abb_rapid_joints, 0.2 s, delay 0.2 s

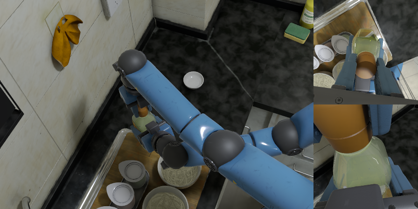R joints -31 28 67 -56 -71 72, 688 -57 241, 72 -48 -50, -56 -83 1, 66. L joints -24 64 39 0 -103 166, 682 -52 349, -1 0 -100, -62 -78 1, 34. Torso joints 805. Camera 332 459 1358, 26 -46 -85, -91 -40 -7
T_ROB_R: MoveAbsJ [-30.8,27.7,67.0,-55.9,-71.0,72.0], vmax, fine, tool0;
T_ROB_R: g_MoveTo 65.7;
T_ROB_L: MoveAbsJ [-23.9,63.7,38.7,0.4,-102.7,165.6], vmax, fine, tool0;
T_ROB_L: g_MoveTo 33.6;
Set_torso [804.9];

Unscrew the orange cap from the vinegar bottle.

T_ROB_R: MoveAbsJ [-30.9,27.7,67.1,-55.9,-71.3,72.0], vmax, fine, tool0;
T_ROB_R: g_MoveTo 55.8;
T_ROB_L: MoveAbsJ [-24.0,63.8,39.2,0.4,-103.3,168.3], vmax, fine, tool0;
T_ROB_L: g_MoveTo 0.3;
